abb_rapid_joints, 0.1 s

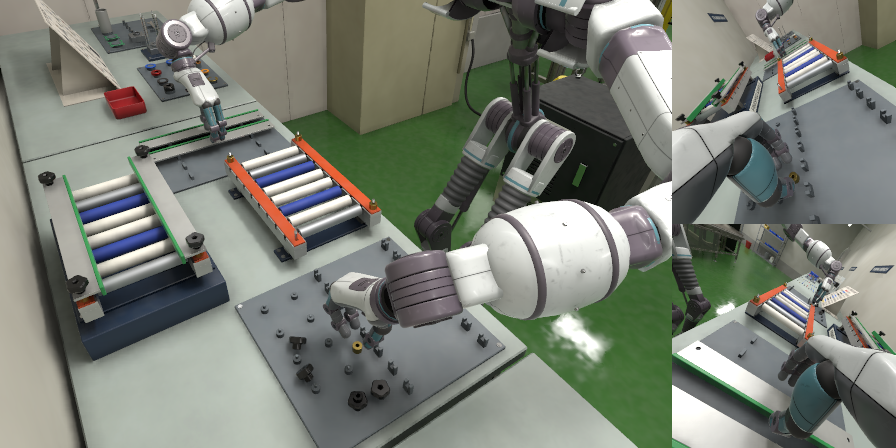R joints 94 62 -82 78 122 -72 -84, 706 -408 54, 0 2 -100, -1 100 2, 53, tips 21 22 153, 34 94 155, 9 95 155. L joints 87 60 -71 80 112 -67 -66, 741 385 55, -1 0 -100, -25 97 0, 22, tips 21 -37 153, 34 -79 154, 9 -79 154. Torso joints 484. Base. Camera 1034 774 723, -40 -64 -66, -85 53 0
T_ROB_R: MoveAbsJ [93.6,62.0,-81.8,78.4,121.8,-72.2,-83.7], vmax, fine, tool0;
T_ROB_R: g_MoveTo 52.5;
T_ROB_R: Set_thumb [21.3,21.6,153.5];
T_ROB_R: Set_index [34.0,94.0,155.0];
T_ROB_R: Set_middle [9.2,94.9,154.6];
T_ROB_L: MoveAbsJ [86.8,59.7,-70.8,79.8,111.7,-66.8,-65.8], vmax, fine, tool0;
T_ROB_L: g_MoveTo 21.8;
T_ROB_L: Set_thumb [21.0,-36.9,152.7];
T_ROB_L: Set_index [33.6,-79.1,154.1];
T_ROB_L: Set_middle [8.8,-79.1,154.4];
Set_torso [484.3];
Set_base [0.0,0.0,0.0];

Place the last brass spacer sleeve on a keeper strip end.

T_ROB_R: g_MoveTo 53.1;
T_ROB_R: Set_thumb [21.5,21.5,153.4];
T_ROB_R: Set_index [34.0,94.1,155.0];
T_ROB_R: Set_middle [9.0,94.5,154.5];
T_ROB_L: MoveAbsJ [86.4,59.8,-70.8,80.1,111.4,-66.3,-65.8], vmax, fine, tool0;
T_ROB_L: g_MoveTo 21.7;
T_ROB_L: Set_thumb [21.2,-37.0,152.7];
T_ROB_L: Set_index [33.3,-79.5,154.1];
T_ROB_L: Set_middle [8.8,-79.8,154.0];
Set_base [-0.1,0.0,0.0];
